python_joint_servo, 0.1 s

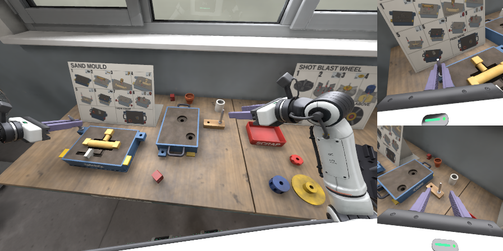R joints 13 34 4 131 -134 87 3, 504 -249 167, 70 30 -64, 40 -92 0, 60. L joints 17 42 16 82 -105 73 -48, 582 450 98, 70 -41 -59, -50 -86 0, 11. Torso joints 347. Base. Head -6 48. Camera 148 -8 513, 66 -7 -75, -10 -99 0
right.servo_j([0.221, 0.592, 0.069, 2.291, -2.330, 1.514, 0.059])
right.gripper.move(0.060)
left.servo_j([0.291, 0.734, 0.283, 1.431, -1.839, 1.274, -0.831])
left.gripper.move(0.011)
torso.move(0.347)
base.move(0.000, 0.000, 0.000)
head.move(-0.104, 0.846)

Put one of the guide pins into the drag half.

right.servo_j([0.220, 0.592, 0.070, 2.291, -2.330, 1.514, 0.059])
left.servo_j([0.282, 0.731, 0.285, 1.430, -1.836, 1.269, -0.835])
left.gripper.move(0.007)
